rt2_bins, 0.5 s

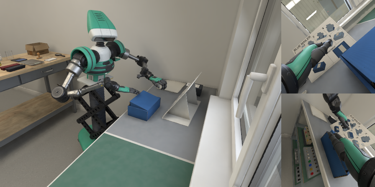R 394 -126 79, 15 20 -97, 57 79 25, 30, tips 55 104 75, 27 143 97, 4 154 102, -18 145 97, -40 123 85. L 583 70 114, 49 -11 -86, -84 21 -50, 0, tips 65 -96 79, 23 -80 105, 4 -84 111, -13 -78 106, -32 -68 91. Base. Camera 1042 -1139 710, -42 80 -44, 88 48 3

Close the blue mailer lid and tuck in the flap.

0 150 105 104 127 129 147 177 128 128 128 128 128 128 128 128 127 128 128 128 128 128 128 97 179 131 123 104 128 255 128 128 128 128 128 128 128 128 128 128 128 128 128 128 128 128 128 128
